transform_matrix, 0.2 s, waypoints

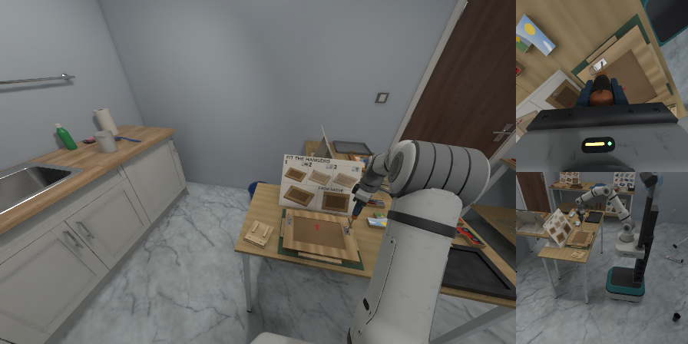R 609 -164 983, 1 1 -100, -82 58 0, 32. Base. Camera 10 166 1531, 82 15 -55, 18 -98 0
matrix: -0.575 -0.818 0.007 0.609 -0.818 0.575 0.013 -0.164 -0.015 0.002 -1.000 0.983; gripper: 0.032
base: 0.000 0.000 0.000

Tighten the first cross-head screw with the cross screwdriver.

matrix: -0.617 -0.787 0.007 0.609 -0.787 0.617 0.013 -0.164 -0.015 0.002 -1.000 0.979; gripper: 0.001
